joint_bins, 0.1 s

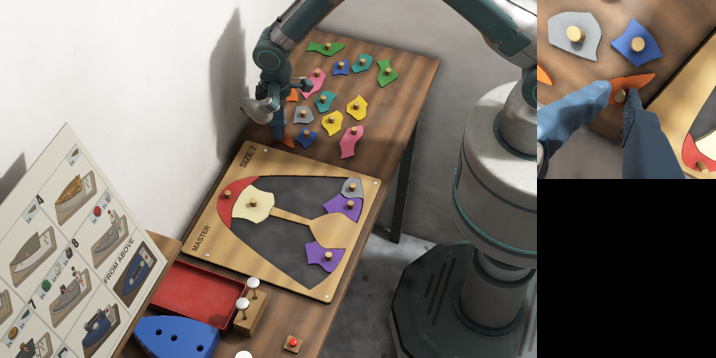R joints -11 45 100 5 36 -13, 580 117 25, -2 4 -100, -34 94 5, 22. Torso joints 173. Camera 76 1197 1336, 28 -56 -78, -92 -39 -5

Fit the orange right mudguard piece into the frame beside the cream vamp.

128 128 128 128 127 128 62 128
